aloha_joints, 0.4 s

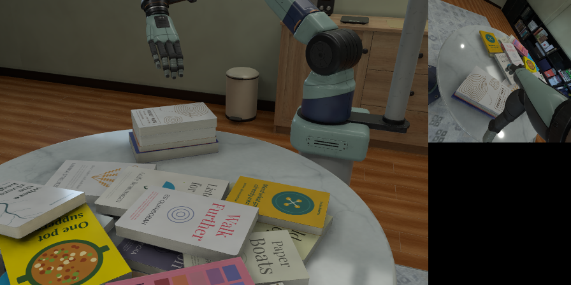R joints 30 58 87 91 -23 75 -74, 411 244 202, 1 -1 -100, -62 79 -1, 96, tips 15 -36 106, 21 130 107, 4 130 108, -12 131 104, -31 124 85. Camera -39 1197 505, 29 -85 -44, -94 -33 1
[0.521, 1.009, 1.515, 1.593, -0.402, 1.309, -1.298, 1.00, 0.015, -0.036, 0.106, 0.021, 0.130, 0.107, 0.004, 0.130, 0.108, -0.012, 0.131, 0.104, -0.031, 0.124, 0.085]

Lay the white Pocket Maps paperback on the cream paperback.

[0.562, 0.983, 1.547, 1.502, -0.372, 1.432, -1.336, 1.00, 0.015, -0.036, 0.106, 0.021, 0.130, 0.107, 0.004, 0.130, 0.108, -0.012, 0.130, 0.104, -0.031, 0.125, 0.083]
